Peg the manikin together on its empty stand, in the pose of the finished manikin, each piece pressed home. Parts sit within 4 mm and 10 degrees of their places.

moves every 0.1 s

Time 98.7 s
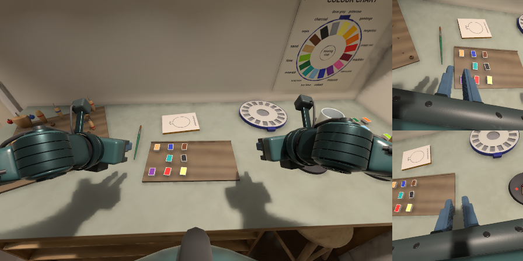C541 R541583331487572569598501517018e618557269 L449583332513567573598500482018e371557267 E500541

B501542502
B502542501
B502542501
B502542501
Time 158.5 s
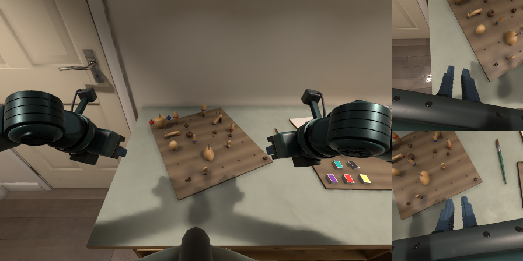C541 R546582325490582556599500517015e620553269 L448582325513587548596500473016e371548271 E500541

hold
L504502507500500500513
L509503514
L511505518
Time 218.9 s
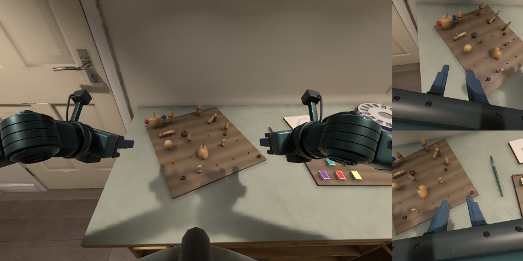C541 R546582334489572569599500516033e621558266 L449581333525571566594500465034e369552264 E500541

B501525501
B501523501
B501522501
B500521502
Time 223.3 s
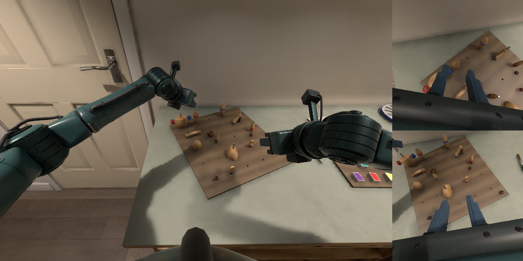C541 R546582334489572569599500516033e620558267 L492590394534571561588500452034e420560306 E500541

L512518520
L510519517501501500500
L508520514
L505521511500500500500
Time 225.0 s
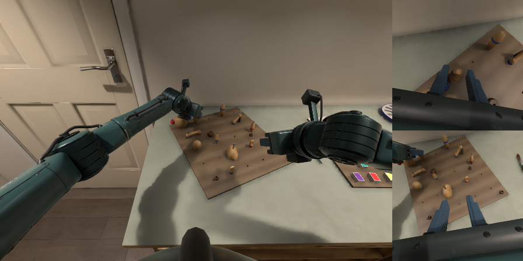C541 R546582334489572569599500516033e620558267 L498609404534571562587500451034e438564306 E500541

L500500500500500500467
hold
hold
hold
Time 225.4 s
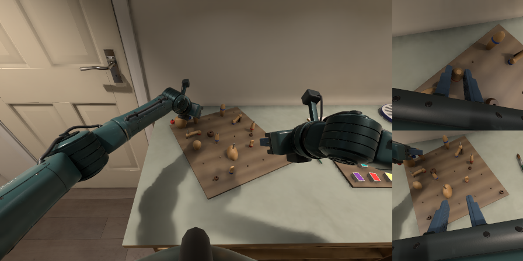C541 R546582334489572569599500516033e620558267 L498609404534571562587500451022e438564306 E500541

hold
hold
R498501506 L500492500
R497502512 L500484501
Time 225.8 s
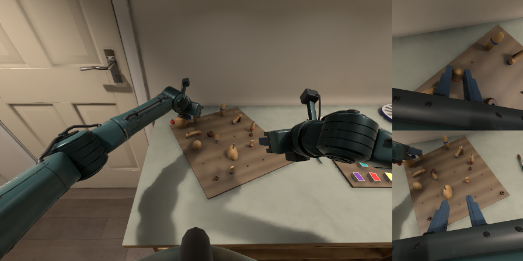C541 R546582335489572569599500516033e619558267 L498608404534571561587500451022e438564307 E500541

R496503516 L500480501e495489503
R496504516 L500481500e494489503
R496504517 L500479500
R495504519500499500500 L500478499
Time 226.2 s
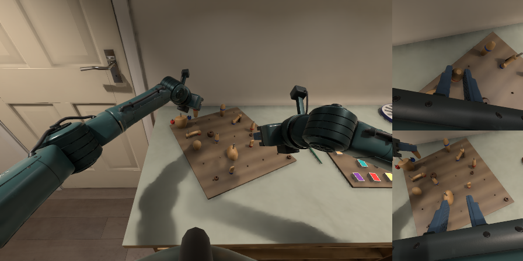C541 R544584343489572569599500516033e616560271 L498599404534571562587500451022e436560308 E500541

R496503519 L500476500
R496503519 L499477500
R495503520 L498476498
R494503521 L496477494
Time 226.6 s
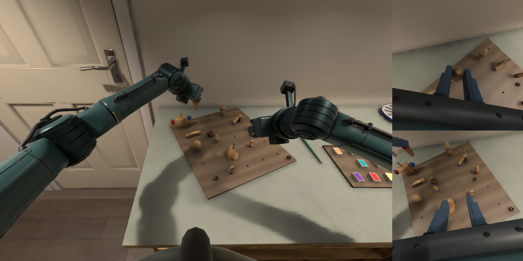C541 R542585351488572568599500517033e613562276 L497589403534571562587500451022e433556309 E500541

R494503522 L492481488500499500500
R494503523500499500500 L488487482
R493504525 L484493477500498500500
R492504527 L481497474e465504491
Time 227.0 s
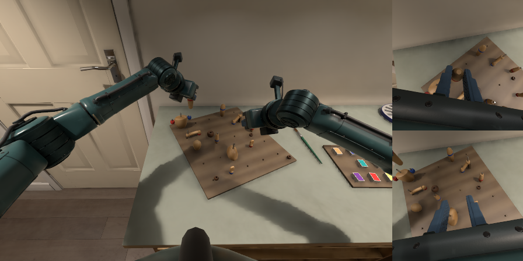C541 R539587361488572568598500518033e608564281 L492583395533571563589500453022e423556307 E500541

R493505528 L480499472500498500500e465503490
R494505529 L480500472
R495505529501499500500e486499513 L481500471499499500500
R494505528 L481498471499498500500
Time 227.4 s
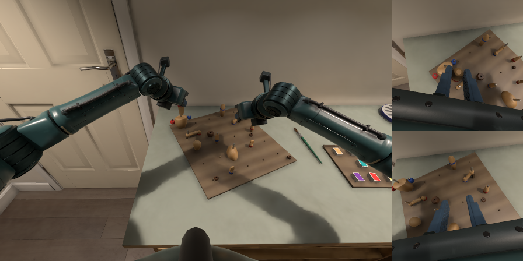C541 R537589374487572568598500518033e601565287 L484583383531571563589500455022e409558302 E500541

R493506527 L481497471
R492506528 L481498472500498500500
R492505528 L481498473
R493506527500499500500 L482498472500498500500
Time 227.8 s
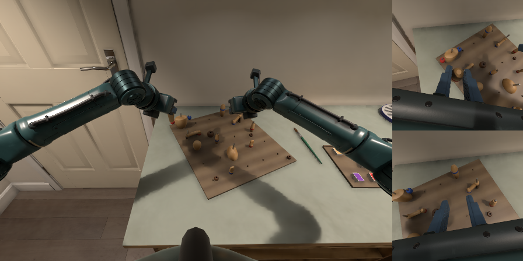C541 R534592385487572568598500519033e593565293 L475582371530570564591500458022e398559296 E500541

R494506526 L481498472
R495506525 L481499472499498500500
R495507524 L481499473
R495507524 L482498474500498500500
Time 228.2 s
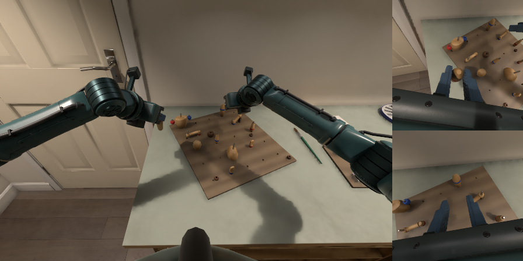C541 R531595396486572568598500519033e585565298 L467581360528571565592500460022e388559289 E500541

R495507524 L482499474
R495508524 L482499475500499500500
R496508522 L484498476499499500500
R497507520 L486498478499498500500
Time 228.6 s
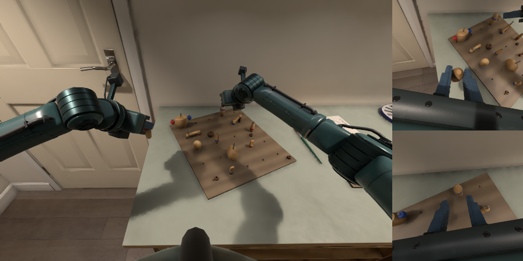C541 R530598406486572568598500520033e576564302 L460580349527571565593500462022e380558280 E500541

R497508518 L487498479
R497511516 L486499480500499500500e485491482
R497513514 L485499481500499500500
R498513512 L486498483500499500500
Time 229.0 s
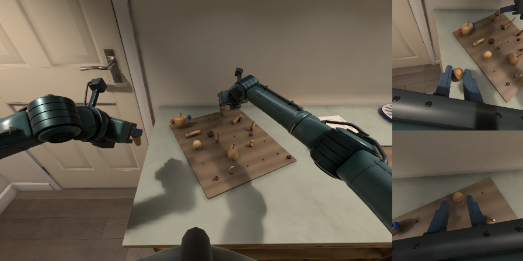C541 R528602412486572568598500520033e567562305 L454579341526571566593500464022e373554273 E500541

R498514510 L488498484500499500500
R498514509 L489499484
R498514509 L489499485500499500500
R497513508 L490499486
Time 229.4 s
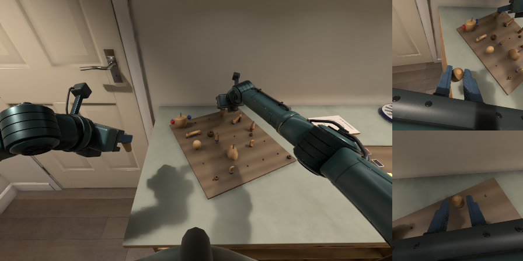C541 R528608416486572568598500519033e559562306 L449578334525571567594500465022e369552265 E500541

R498509505 L494499491
hold
hold
hold
R500501500
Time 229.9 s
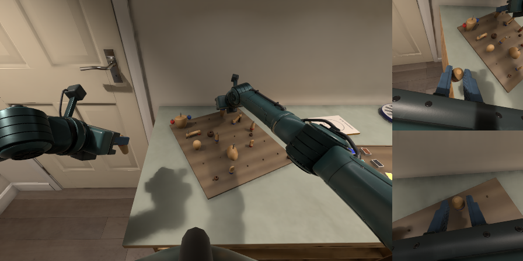C541 R527610417486572568598500519033e555561307 L448578333525571566594500465022e367551262 E500541

R500502501
R500502502
R500501502
hold
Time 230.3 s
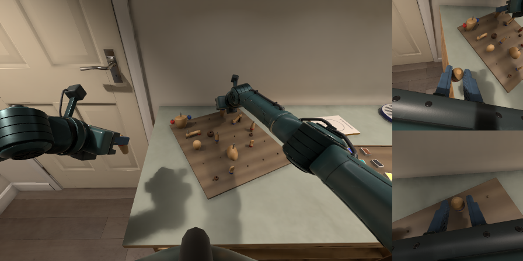C541 R527611418486572568598500519033e553560307 L448578333525571566594500465022e367551262 E500541

hold
hold
R501500500500500500467
hold
hold
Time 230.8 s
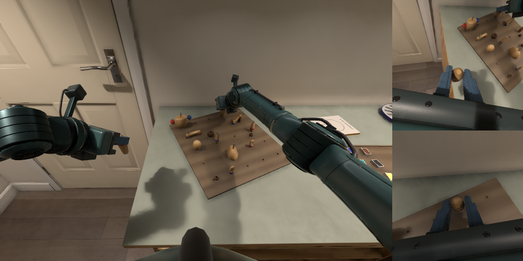C541 R527611418486572568598500519023e553560307 L448578333525571566594500465022e367551262 E500541

hold
hold
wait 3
R500493500
R500485500
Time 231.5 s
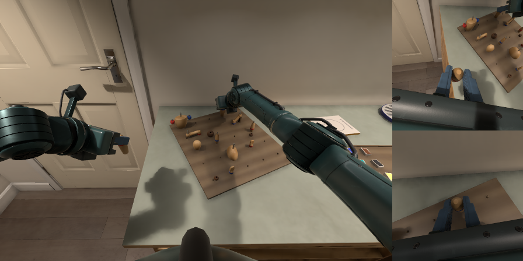C541 R527610418486572568598500519022e553560307 L448578333525571566594500465022e367551263 E500541

R501479499
R500479498
R500480498e514493501
R500479497e514492501
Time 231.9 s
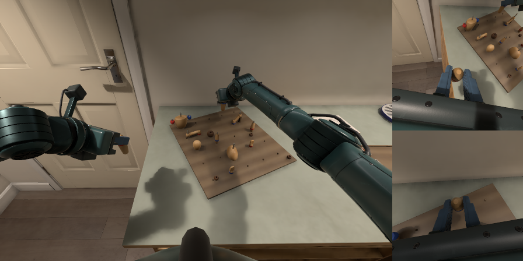C541 R527601417486572568598500519021e559558307 L448578333525571566594500465022e367551262 E500541

R502478496
R502477496 L500500500
R501477496
R501477494
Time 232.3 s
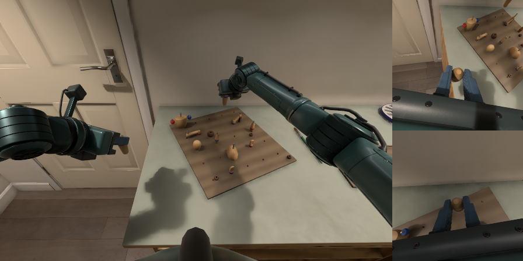C541 R528592416486572568598500519021e564555308 L448578333525571566594500465022e367551262 E500541

R502479488
R504482481 L500500500500499501500
R506488474
R507492471 L500500500500500500500
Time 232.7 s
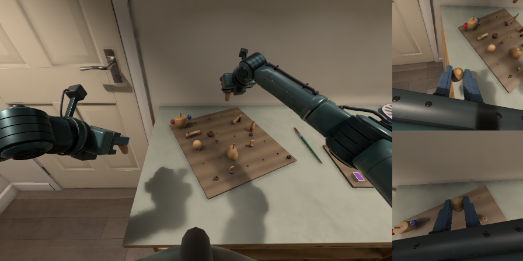C541 R530584408487571569598500519021e574556305 L448578333523571567594501466022e368551263 E500541

R506496469
R505497468
R505497466
R505496465e527502485
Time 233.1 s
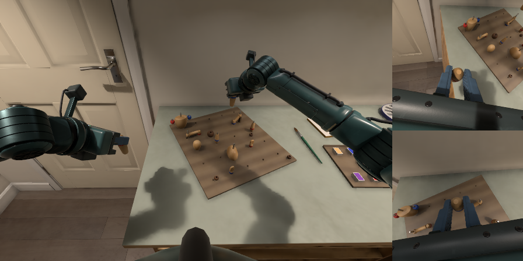C541 R532582394486571569598500519021e586559299 L448578333524571566594500466022e367551263 E500541

R505495466
R504495467500499500500
R504495467 L500500500
R504494467
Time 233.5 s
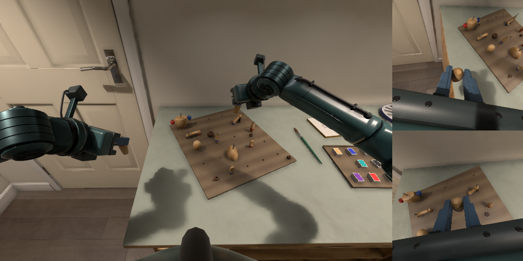C541 R534580380486571569598500520021e596560293 L448579333524571566594500466022e367551263 E500541

R505495468
R506497469
R507498469
R507498470
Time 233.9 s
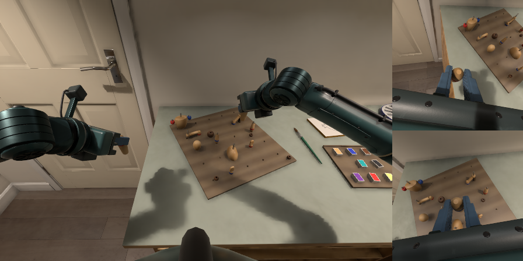C541 R536578367486571569598500520021e603560287 L448579333524571566594500466022e367551263 E500541

R506498471e517495486
R506497472
R505496473499499500500
R504497473
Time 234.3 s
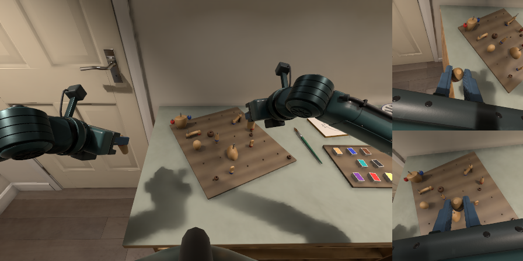C541 R539576355485571569598500521021e610558281 L448578333524571566594500466022e367551263 E500541

R504498476
R504498478
R503497479
R503497479
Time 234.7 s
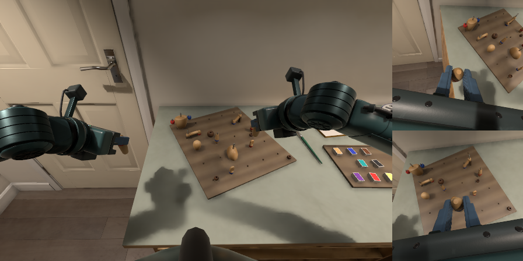C541 R540575346485572568598500521021e614557276 L448578333524571567594500466022e367551263 E500541

R502498480
R503498481
R504497481
R505497483
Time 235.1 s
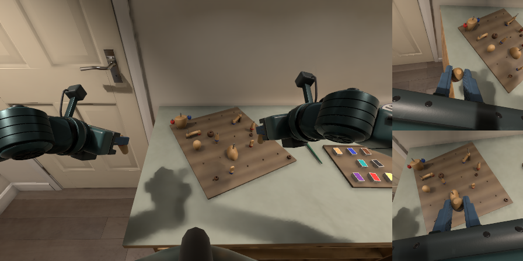C541 R541574336485572568598500521021e617556272 L448578333524571566594500466022e367551263 E500541

R503499489
hold
hold
hold
hold
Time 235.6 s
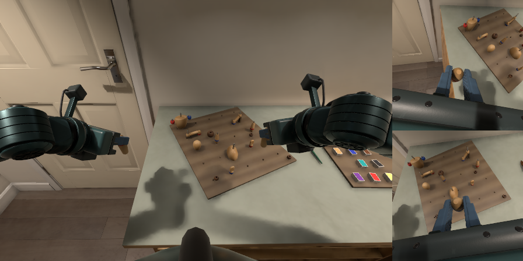C541 R542574334485572568598500521021e618555271 L448578333524571567594500466022e367551263 E500541

B500499500
B500497500
B500495500
B500493500
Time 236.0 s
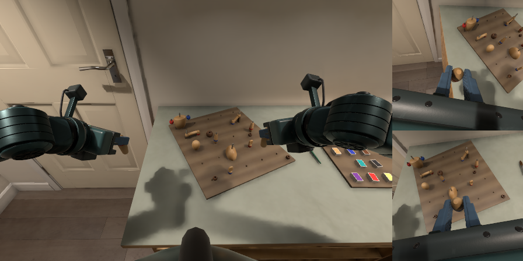C541 R542574334485572568598500521021e618555271 L448578333524571566594500466022e367551263 E500541

B499492500
B499490499
B499489499
B500487500
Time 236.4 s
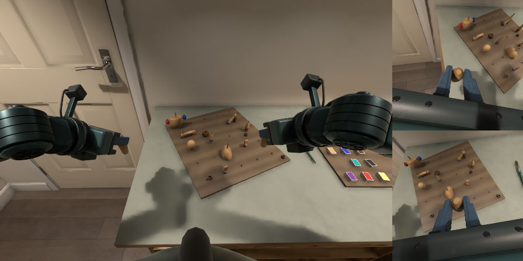C541 R542574334485572568598500521021e618555271 L448578333524571567594500466022e367551263 E500541

B500486500
B499484500
B499483499
B499481499
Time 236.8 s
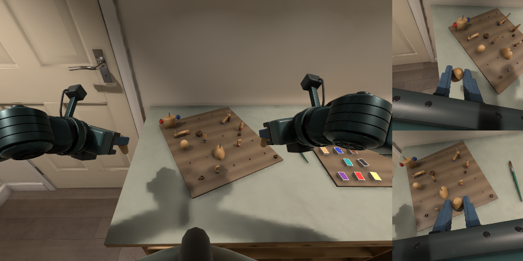C541 R542574334485572568598500521021e617555271 L448578333524571567594500466022e366551263 E500541

B499480499
B499478500
B499477499
B499476499
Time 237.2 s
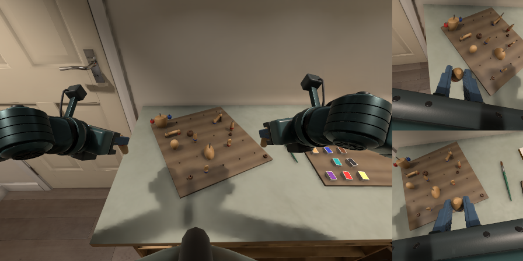C541 R542574334485572568598500521021e617555271 L448578333524571567594500466022e366551263 E500541

B498474499
B498473499
B498472499
B499471499
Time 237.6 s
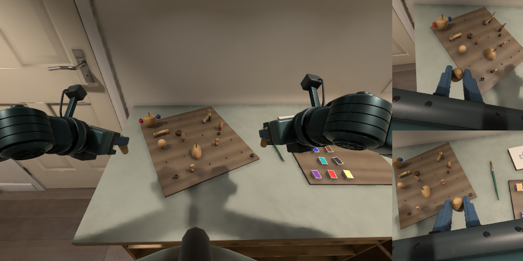C541 R542574334485572568598500521021e618555271 L448578333524571567594500466022e367551263 E500541

B499469499
B499468499
B498467499
B498466499
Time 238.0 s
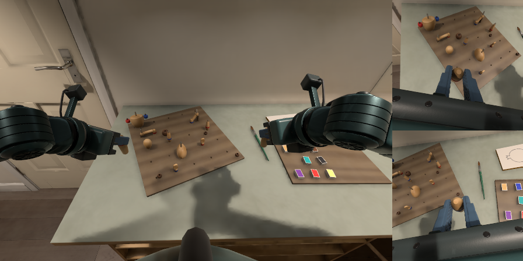C541 R542574334485572568598500521021e618555271 L448578333524571566594500466022e367551263 E500541

B498465499
B498464499
B498464499
B498463499
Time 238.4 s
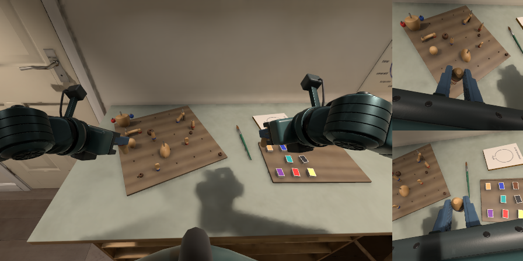C541 R542574334485572568598500521021e616555271 L448578333524571567594500466022e366551263 E500541

B498462499
B498461499
B498460499
B498460499
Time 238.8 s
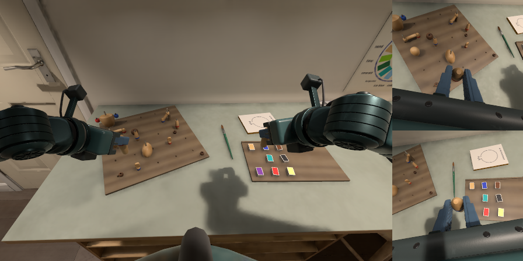C541 R542574334485572568598500521021e618555271 L448578333524571567594500466022e367551263 E500541

B498459498
B498459498
B498459499
B498458499
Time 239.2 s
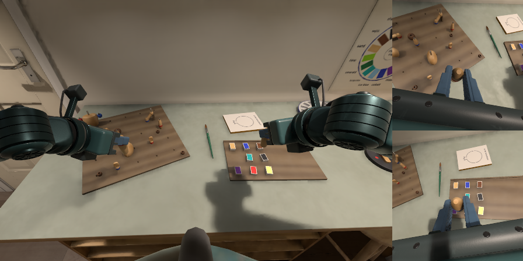C541 R542574334485572568598500521021e616555271 L448578333524571567594500466022e365551263 E500541

B498458499
B497458499
B497458499
B498457498
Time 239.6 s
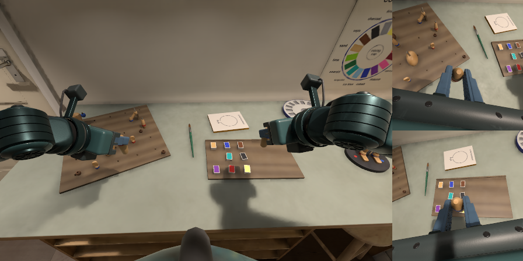C541 R542574334485572568598500521021e616555271 L448578333524571567594500466022e365551263 E500541

B498457498
B498457499
B498457499
B498458499
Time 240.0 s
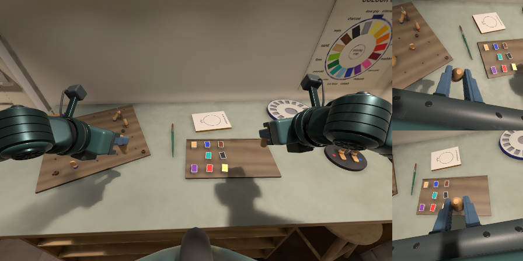C541 R542574334485572568598500521021e616555271 L448578333524571567594500466022e365551263 E500541

B498458498
B498458498
B498458499
B497459499
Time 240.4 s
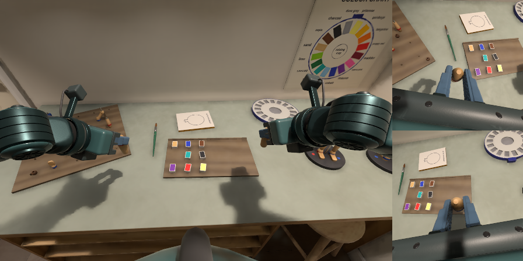C541 R542574334485572568598500521021e616555271 L448578333524571567594500466022e365551263 E500541

B497460499
B498460499
B498460499
B498461498
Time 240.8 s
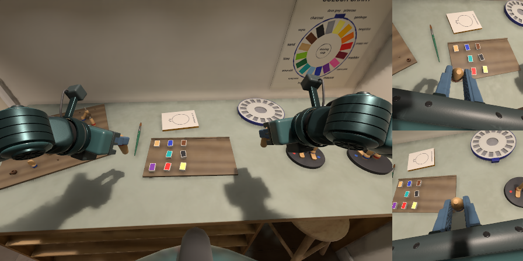C541 R542574334485572568598500521021e616555271 L448578333524571566594500466022e365551263 E500541

B498462498
B498463499
B498464499
B498464499
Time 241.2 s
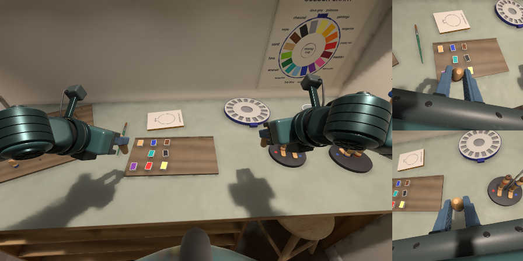C541 R542574334485572568598500521021e618555271 L448578333524571567594500466022e367551263 E500541

B498465499
B499466499
B499467499
B498468499
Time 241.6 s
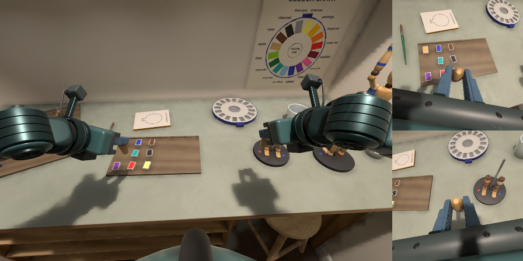C541 R542574334485572568598500521021e616555271 L448578333524571566594500466022e366551263 E500541

B498469499
B498471499
B499472499
B499473499
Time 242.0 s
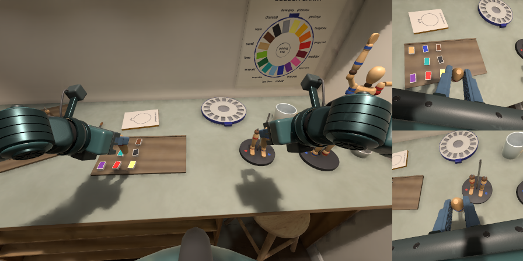C541 R542574334485572568598500521021e617555271 L448578333524571567594500466022e366551263 E500541

B499474499
B499476500
B499477500
B499478499
